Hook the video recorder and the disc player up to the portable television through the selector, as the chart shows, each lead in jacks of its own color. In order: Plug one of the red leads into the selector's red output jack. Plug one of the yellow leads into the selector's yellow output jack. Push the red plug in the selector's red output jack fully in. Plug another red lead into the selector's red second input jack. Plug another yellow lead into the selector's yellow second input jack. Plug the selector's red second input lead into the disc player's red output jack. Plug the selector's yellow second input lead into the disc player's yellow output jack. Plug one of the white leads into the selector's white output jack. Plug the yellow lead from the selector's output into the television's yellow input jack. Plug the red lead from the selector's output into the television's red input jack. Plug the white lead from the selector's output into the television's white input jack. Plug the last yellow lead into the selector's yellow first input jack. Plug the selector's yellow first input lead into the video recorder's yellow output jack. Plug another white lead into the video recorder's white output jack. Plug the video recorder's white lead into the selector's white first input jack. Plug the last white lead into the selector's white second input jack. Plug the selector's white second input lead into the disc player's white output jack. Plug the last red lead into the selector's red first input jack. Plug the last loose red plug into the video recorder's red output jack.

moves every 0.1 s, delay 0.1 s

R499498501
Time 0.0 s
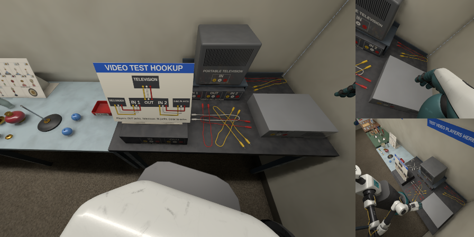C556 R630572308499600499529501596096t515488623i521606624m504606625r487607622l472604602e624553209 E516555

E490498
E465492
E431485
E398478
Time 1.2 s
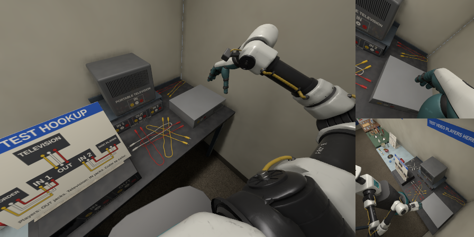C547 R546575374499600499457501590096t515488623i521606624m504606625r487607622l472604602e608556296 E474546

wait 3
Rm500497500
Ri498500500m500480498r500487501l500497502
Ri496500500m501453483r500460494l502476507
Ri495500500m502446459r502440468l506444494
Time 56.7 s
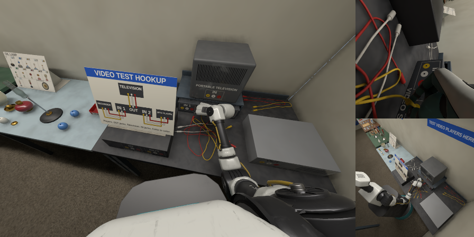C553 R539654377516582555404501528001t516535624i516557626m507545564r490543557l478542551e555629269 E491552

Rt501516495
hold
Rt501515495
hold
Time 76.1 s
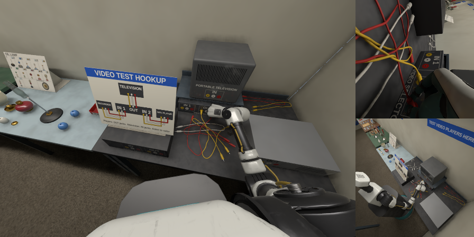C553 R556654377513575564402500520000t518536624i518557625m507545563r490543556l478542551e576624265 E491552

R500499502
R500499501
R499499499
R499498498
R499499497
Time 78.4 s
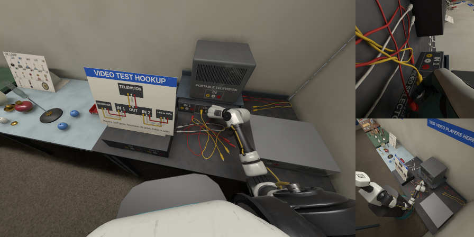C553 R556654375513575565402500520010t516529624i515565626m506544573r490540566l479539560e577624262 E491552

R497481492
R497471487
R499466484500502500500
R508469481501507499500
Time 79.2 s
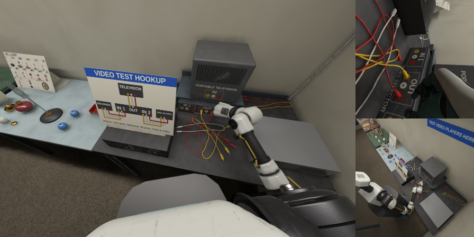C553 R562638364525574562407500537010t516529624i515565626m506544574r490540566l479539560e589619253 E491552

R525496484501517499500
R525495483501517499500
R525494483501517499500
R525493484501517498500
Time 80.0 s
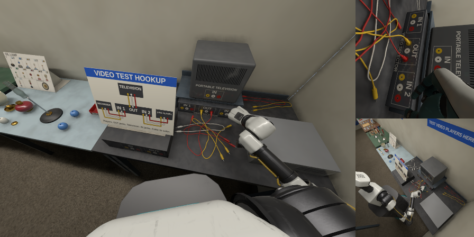C553 R583634351551572547432501573010t516529624i515565626m506544574r490540566l479539560e606605239 E491552

R510498494501508499500
R505498497
hold
hold
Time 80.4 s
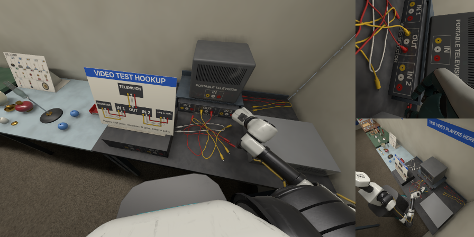C553 R588634349556571543438500579010t516529624i515565626m506544574r490540566l479539560e610600237 E491552

hold
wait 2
R498499501
hold
hold
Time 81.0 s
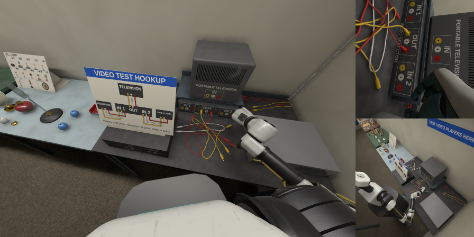C553 R587634349556571543438500579010t516529624i515565626m506544574r490540566l479539560e609600237 E491552

R498499501
hold
hold
B501504497
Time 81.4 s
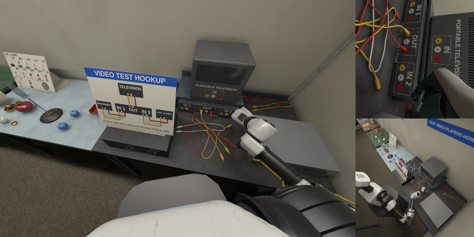C553 R587634349556571543438500579010t516529624i515565626m506544574r490540566l479539560e609601237 E491552

B505514487
B511528474
R494498501 B518542461
B521551453
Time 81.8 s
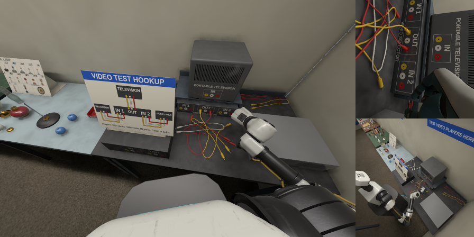C553 R586634349555571543438500579010t516529624i515565626m506544574r490540566l479539560e608601239 E491552

B524556448
B523554450
B521548455
B515537465
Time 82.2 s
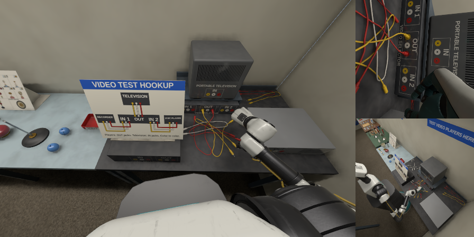C553 R588633349556571543438501579010t516529624i515565626m506544574r490540566l479539560e612601239 E491552

B509523478
hold
hold
hold
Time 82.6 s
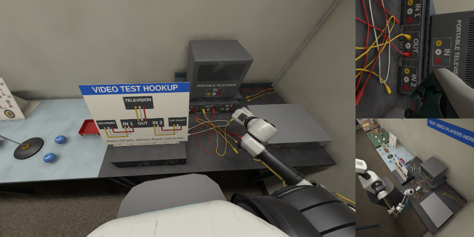C553 R589634349556571543438501579010t516529624i515565626m506544574r490540566l479539560e611600237 E491552

hold
hold
hold
hold
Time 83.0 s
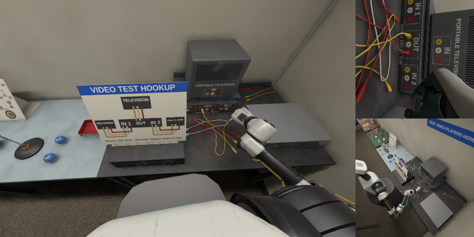C553 R587634349556571543438500579010t516529624i515565626m506544574r490540566l479539560e608601237 E491552

hold
hold
hold
R499500500500504500500
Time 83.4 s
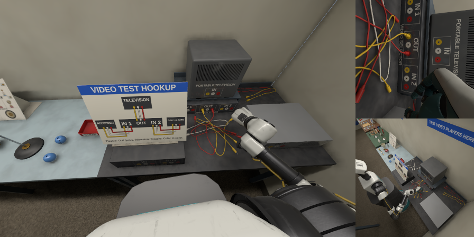C553 R587634349556571543438500579010t516529624i515565626m506544574r490540566l479539560e609601237 E491552

R499502499500507499500
R499504498500511499500
R500505497500514498500
R500506497500517499500
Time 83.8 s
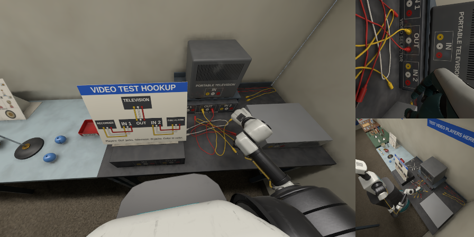C553 R588635348560571537447501585010t516529624i515565626m506544574r490540566l479539560e601610237 E491552

R500506496500518499500
R501507496500518498500
R501507496500518498500
R501507497501518498500
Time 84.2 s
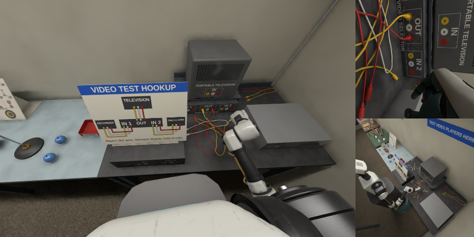C553 R589638346569570521470501595010t516529624i515565626m506544574r490540566l479539560e581624239 E491552

R501506496501518498500
R501507496500519498500
R501506496500518499500
R502506496500518499500
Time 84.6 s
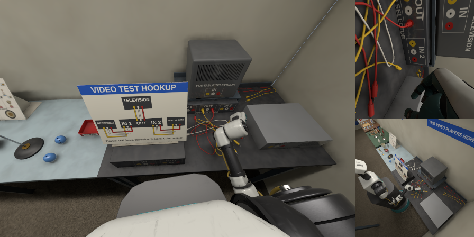C553 R590641344573568503495501600010t516529624i515565626m506544574r490540566l479539560e566631243 E491552

R503507496500518498500
R502507496500518498500
R501506496500518498500
R501505497500516499500
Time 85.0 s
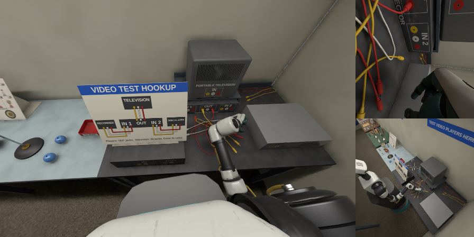C553 R592644341573567485519501598010t516529624i515565626m506544574r490540566l479539560e558632248 E491552

R502505498500514499500
R502503498500511499500
R501502497500507499500
R500500498500504500500
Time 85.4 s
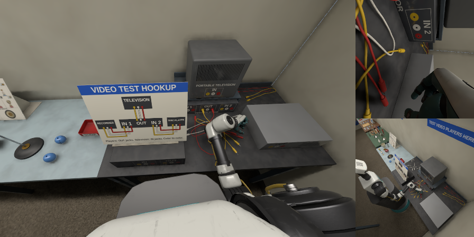C553 R593647340570566472537500593010t516529624i515565626m506544574r490540566l479539560e554632254 E491552

R499499499
hold
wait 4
R500498499
R500498498
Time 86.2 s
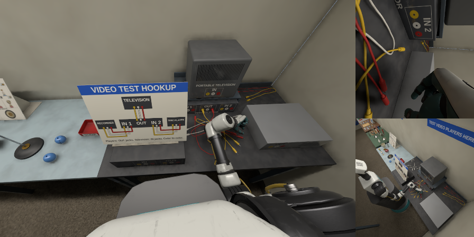C553 R593647340569566471539500592010t516529624i515565626m506544574r490540566l479539560e554632255 E491552

hold
hold
hold
R499503499500499499500
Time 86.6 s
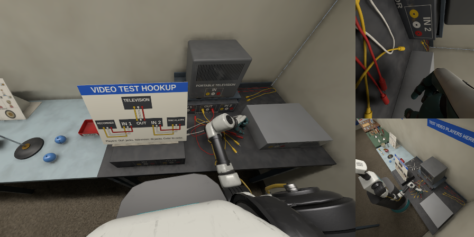C553 R593647339569566471539500592010t516529624i515565626m506544574r490540566l479539560e554632254 E491552

R500507499
R501511498500499498500
R502513498500498498500
R502517497499498498500
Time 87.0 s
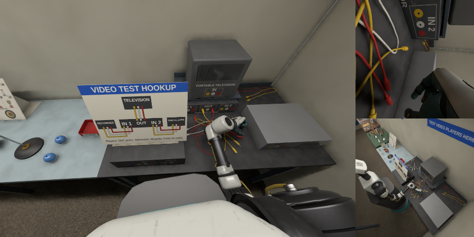C553 R594650339571565472537500593010t516529624i515565626m506544574r490540566l479539560e554633253 E491552

R502518497499497498500
R502518498499498498500
R501518498500498498500
R500516499
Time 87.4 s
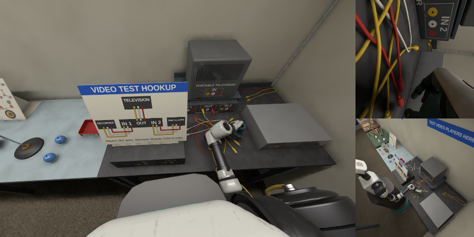C553 R595658338573563473535500594010t516529624i515565626m506544574r490540566l479539560e555633250 E491552

R499514499
R499509500
R499506499
hold
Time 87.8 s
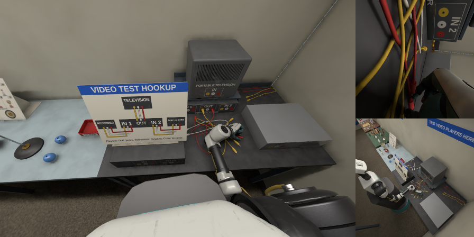C553 R595663338574562474534500594010t515529624i515565626m506544574r490540566l479539560e554633249 E491552

hold
Rt501499500
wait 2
Rt501504501i501494500
hold
Rt501505500i501493500
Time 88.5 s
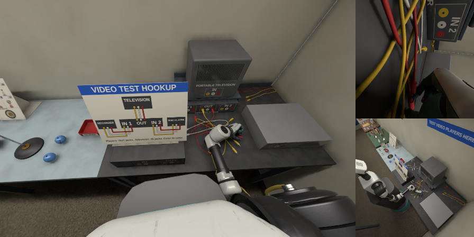C553 R595663338574562474534499594009t514530625i515564626m506544574r490540566l479539560e554633249 E491552

R500502499t501507499i501491499
Rt501507499i502490499
Ri502490499
Rt501502499i502491497
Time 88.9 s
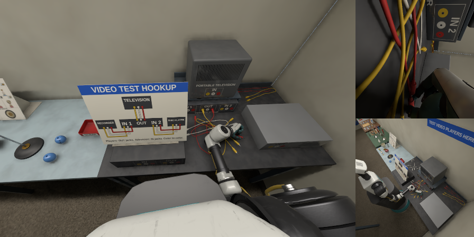C553 R595663339574562474534499594001t515536625i515560627m506544574r490540566l479539560e554633249 E491552

R499500498t501509497i502485495m500500498r500500498l500500498
R499493498t502516494i504479491m500500497r500500497
R499484499499500500500t502518493i504479491m500500497r500500497l501500497
R499476502499496500500t502516494i503483493m500500497r500500497
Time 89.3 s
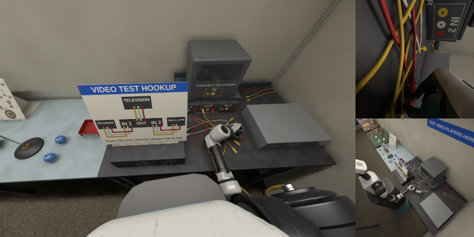C553 R595662338574562474534500594000t515535624i517557626m506544572r490540564l479539558e554633248 E491552

R499474504497490500500t501510497i500490497m500500497r500500497l501500498
R498479504496486499500t502508497i500491497m500500497r500500497l500500498
R498485505496483499500t502509497m500500497r500500497l500500498
R498491505496482499500m500500497l500500498
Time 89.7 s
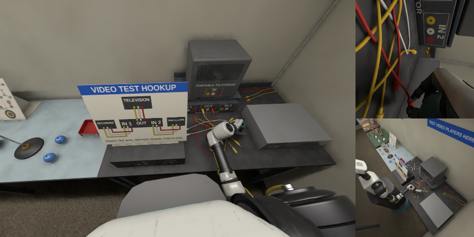C553 R594653340577561482520503598000t514535624i516557626m506544568r490540560l479540555e556633247 E491552

R499493505496482499500m500500497r500501498l500501498
R499494505496482499500
R499494506496482500500m500501498l500501498
R499495505496482500500m500501498r500501499
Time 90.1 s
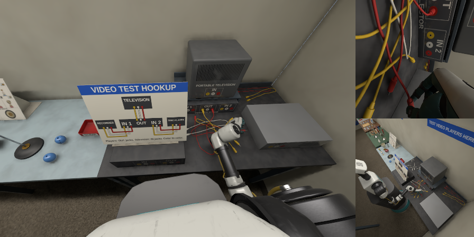C553 R594651343580560500492510599001t515535624i516557626m506544565r490541558l479541552e564631242 E491552

R499495505496482500500
R499495505496482499500
R499495507496482499500r499501499l500501500
R499496507496482499500
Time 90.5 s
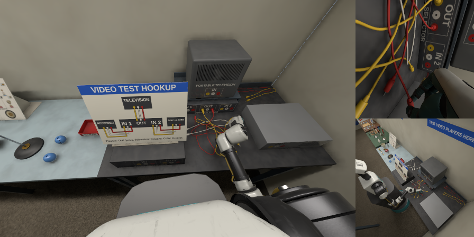C553 R594650346579559515471515595001t515535624i516557626m506545563r490542557l479541551e570629239 E491552

R499497507495482498500
R499497508495482498500
R500497508496482498500
R500497508496482497500t502511497i502489497r500501499
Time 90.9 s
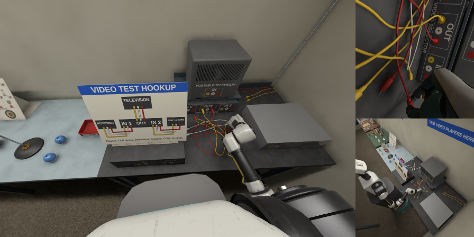C553 R594649349575559530449522583001t515535624i516557626m506545563r490542557l478542551e580625238 E491552

R499498508496482497500t502513496i502487496
R498498509496482496500t501511497i501489496m500500499l500500499
R499499509496482496500t501512496i502487495
R499500510496482495500t501514495i503485494
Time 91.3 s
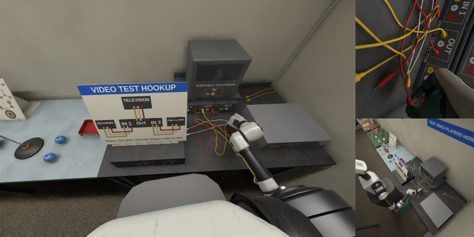C553 R593649353569557545432529567000t516536624i516557626m506545563r490543556l478542551e590619239 E491552

R499500510497483495500t501516495i503484494
R499500511497483495500t500514496i502486495
R499501511497483495500t500512496i501487495
R500502511496482495500t500510497i501489497
